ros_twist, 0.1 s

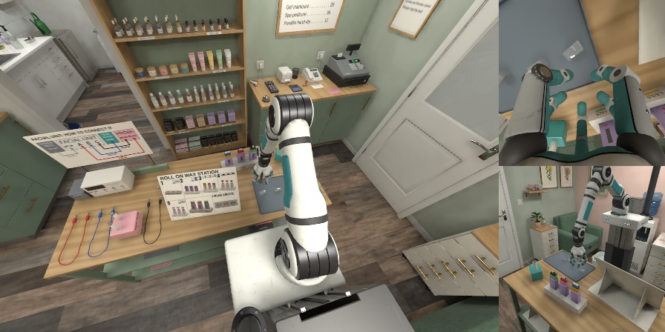R 548 -49 126, 1 0 -100, 98 19 1, 54, tips 0 -35 147, 34 -11 146, 21 28 147, -20 28 146, -34 -11 146. Base. Head -14 53. Camera 15 168 1002, 59 -15 -80, -25 -97 0

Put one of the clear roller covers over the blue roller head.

twist: {linear: {x: -0.120, y: 0.003, z: -0.135}, angular: {x: 0.01, y: 0.03, z: 0.02}}
gripper: {position: 0.054}
thumb: {thumb_x: 0.000, thumb_y: 0.000, thumb_z: 0.000}
index: {index_x: 0.000, index_y: 0.000, index_z: 0.000}
middle: {middle_x: 0.000, middle_y: 0.000, middle_z: 0.000}
ring: {ring_x: 0.000, ring_y: 0.000, ring_z: 0.000}
little: {little_x: 0.000, little_y: 0.000, little_z: 0.000}
cmd_vel: {linear: {x: 0.000, y: 0.000}, angular: {z: 0.00}}
head: {pan: 0.00, tilt: 0.00}
